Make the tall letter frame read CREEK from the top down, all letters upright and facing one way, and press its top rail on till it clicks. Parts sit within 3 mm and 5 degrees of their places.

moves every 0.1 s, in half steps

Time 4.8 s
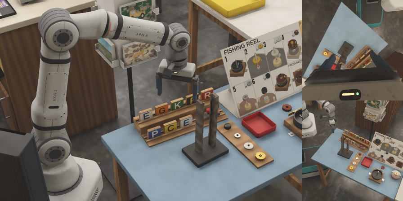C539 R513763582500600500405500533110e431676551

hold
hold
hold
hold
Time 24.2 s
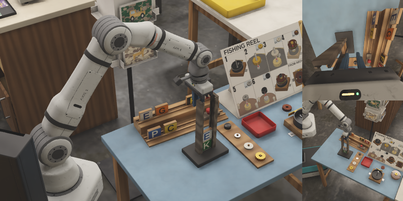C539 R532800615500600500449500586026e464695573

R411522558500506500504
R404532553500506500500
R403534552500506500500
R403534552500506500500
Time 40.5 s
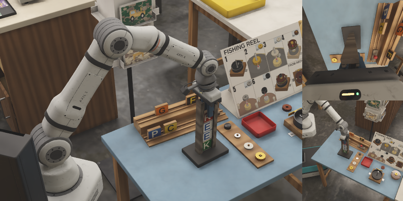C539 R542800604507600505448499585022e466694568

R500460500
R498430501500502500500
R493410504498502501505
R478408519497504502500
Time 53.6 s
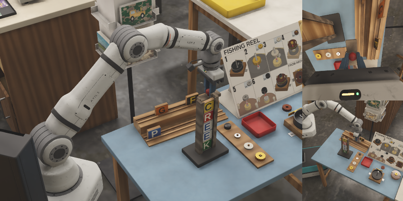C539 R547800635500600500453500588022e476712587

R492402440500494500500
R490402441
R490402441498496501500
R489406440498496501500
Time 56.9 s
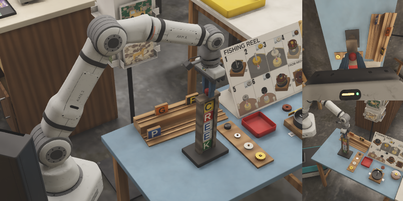C539 R542777604500600500447500585022e462691566

R500484500
R498468501500500500539
R496446497
R494436497500500500540
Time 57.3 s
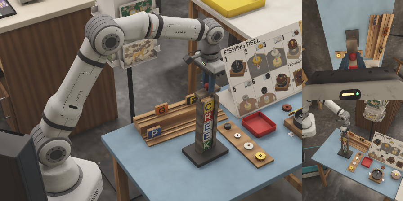C539 R542769603500600500447500585024e460690566

R483436491500502500540
R473442485500500500540
R473458485500500500540
R483474489500500500533
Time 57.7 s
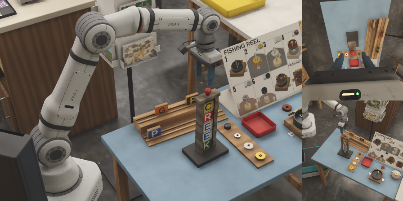C539 R537759601501600500447500585061e454686563

R493488495
hold
hold
hold
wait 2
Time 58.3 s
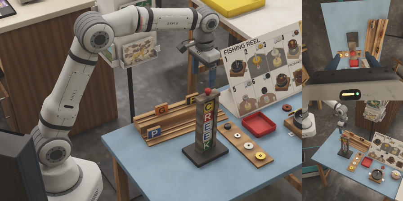C539 R536758601500600500447500585080e453685562

R507518505500500500482
R517540511500500500462
R527566515
R528578514
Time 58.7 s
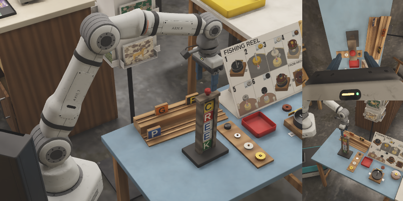C539 R540767603500600500447500585067e457687564

R517570509
R506550503500500500500
R500524500
hold
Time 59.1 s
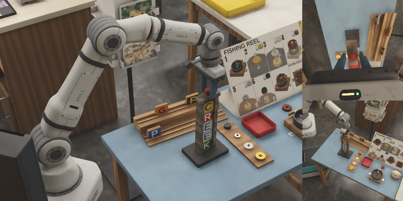C539 R542776603500600500448500585042e462690566

hold
R500498500500500500460
R500500500500500500460
R500500500500500500460
R499500498500500500466
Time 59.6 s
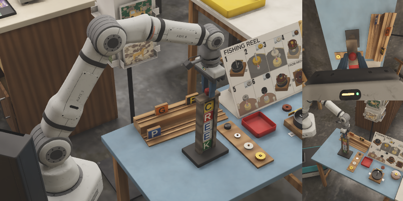C539 R542776603500600500448500585025e462690566

hold
hold
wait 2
R500492500
R500484500
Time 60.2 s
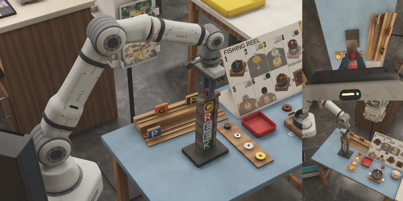C539 R542776603500600500448500585022e461690566

R500480500
R500484500
R500490500
hold
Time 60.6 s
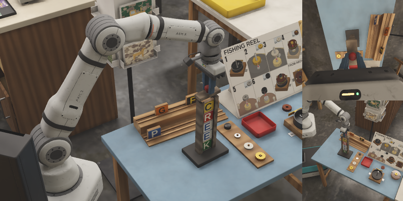C539 R542773603500600500448500585022e461690566

hold
hold
R500510500
R500518500
R500520500
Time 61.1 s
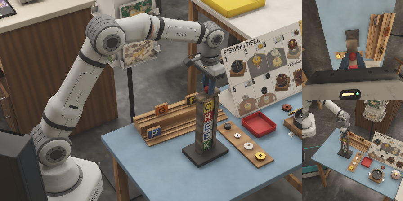C539 R542775603500600500448500585022e461690566

R500516500
R498514501
R500512500
hold
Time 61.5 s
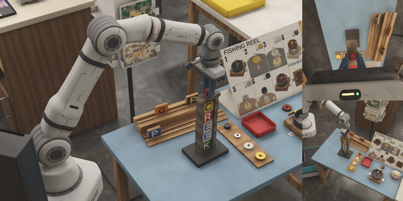C539 R542777604500600500448500585022e462691566

R497510499
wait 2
R499506498
R500502500
R500500500
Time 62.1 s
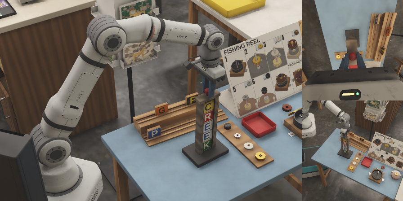C539 R542777604500600500448500585022e462691566

R500498500
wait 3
R500500500500500500514
R500500500500500500518
hold
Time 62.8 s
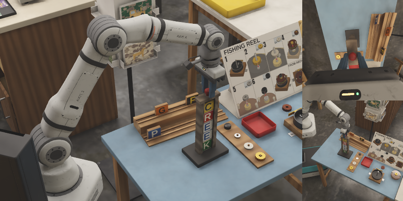C539 R542777604500600500448500585034e462691566

hold
hold
R500498500500500500506
R500486500
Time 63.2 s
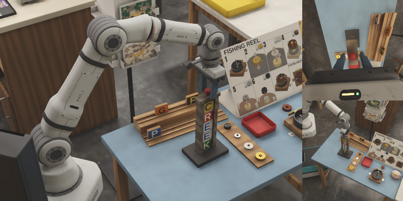C539 R542776604500600500448500585046e462691566

R500470500500500500514
R497450499
R494436497500500500520
R483434489
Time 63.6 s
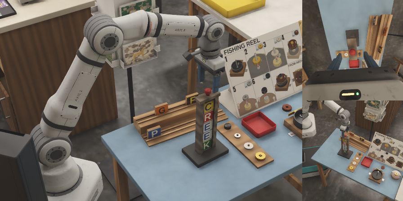C539 R541766603500600500448500585073e459689565

R473440485500500500511
R473458485
R481474490
R493488495
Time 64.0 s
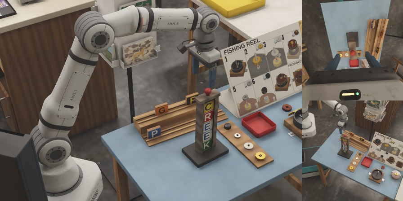C539 R537758601500600500447500585080e454685562

hold
hold
hold
hold
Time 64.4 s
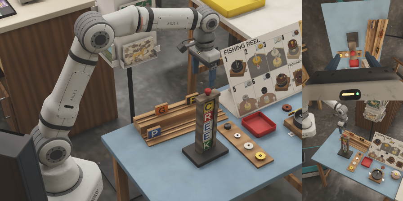C539 R537758601500600500447500585080e453685562

hold
hold
hold
hold
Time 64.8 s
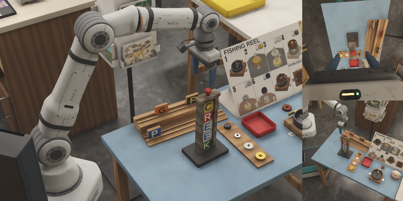C539 R537758601500600500448500585080e453685562

done
